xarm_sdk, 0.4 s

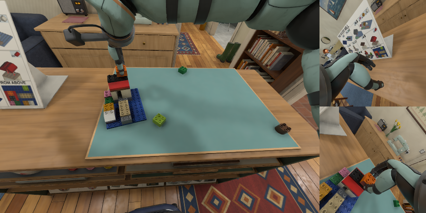R 586 54 135, -1 0 -100, 98 20 -1, 27, tips 13 20 104, 18 59 105, 3 59 105. L 437 322 151, 0 0 -100, -77 -64 0, 44, tips 12 -11 104, 18 -67 105, 3 -67 105. Base. Head -9 32. Camera 253 -12 343, 62 -13 -77, -14 -99 5
right.set_servo_cartesian([585.9, 53.7, 134.9, -179.4, -0.3, 101.6])
right.set_gripper_position(283)
right.move_thumb(13.0, 19.6, 104.3)
right.move_index(17.8, 58.9, 105.1)
right.move_middle(2.9, 59.0, 105.4)
left.set_servo_cartesian([437.1, 321.7, 151.0, 179.9, -0.1, -50.3])
left.set_gripper_position(466)
left.move_thumb(12.1, -10.5, 104.5)
left.move_index(18.1, -67.5, 105.4)
left.move_middle(3.1, -67.1, 105.1)
base.move(0.0, 0.0, 0.0)
head.move(-8.5, 31.6)

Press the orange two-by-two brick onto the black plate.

right.set_servo_cartesian([585.9, 53.9, 132.0, -179.8, -0.2, 101.7])
right.set_gripper_position(128)
right.move_thumb(13.9, 31.8, 101.6)
right.move_index(17.5, 50.4, 103.2)
right.move_middle(3.1, 54.5, 104.2)
left.set_servo_cartesian([437.1, 321.6, 151.0, 179.9, -0.1, -50.3])
left.move_thumb(12.1, -10.6, 104.5)
left.move_index(18.1, -67.6, 105.4)
left.move_middle(3.1, -67.2, 105.0)
base.move(0.0, -0.2, 0.0)
